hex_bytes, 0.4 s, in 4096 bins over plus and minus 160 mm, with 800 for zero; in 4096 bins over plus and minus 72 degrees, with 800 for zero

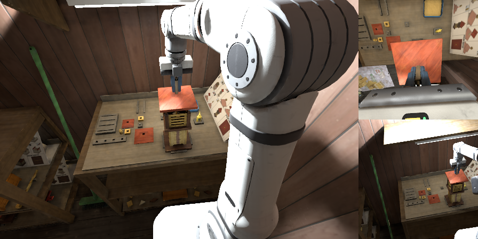R -11 360 514, 0 100 0, 99 0 15, 12. Head -6 46. Camera 722, 0 72 69, 100 0 0

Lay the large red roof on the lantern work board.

7A9AEA796800800800EFA800800
